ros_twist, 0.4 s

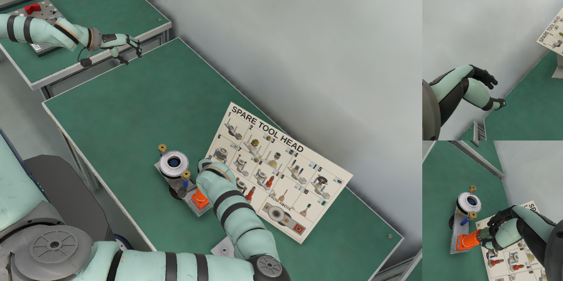R 419 -138 212, -1 -2 -100, 61 79 -2, 31, tips 13 17 105, 20 60 105, 5 61 106. L 478 287 322, 40 -20 -90, -88 19 -43, 34, tips 13 -16 105, 20 -62 106, 5 -62 105. Base. Camera 88 -429 1080, 42 36 -83, 75 -65 10

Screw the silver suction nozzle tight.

right_twist: {linear: {x: 0.009, y: 0.001, z: 0.004}, angular: {x: 0.00, y: -0.03, z: 1.05}}
right_gripper: {position: 0.031}
right_thumb: {thumb_x: 0.000, thumb_y: 0.004, thumb_z: -0.002}
right_index: {index_x: 0.000, index_y: 0.000, index_z: 0.000}
right_middle: {middle_x: 0.000, middle_y: 0.000, middle_z: 0.000}
left_twist: {linear: {x: 0.001, y: 0.002, z: -0.001}, angular: {x: 0.00, y: 0.00, z: 0.00}}
left_gripper: {position: 0.034}
left_thumb: {thumb_x: 0.000, thumb_y: 0.000, thumb_z: 0.000}
left_index: {index_x: 0.000, index_y: 0.000, index_z: 0.000}
left_middle: {middle_x: 0.000, middle_y: 0.000, middle_z: 0.000}
cmd_vel: {linear: {x: 0.000, y: 0.000}, angular: {z: 0.000}}
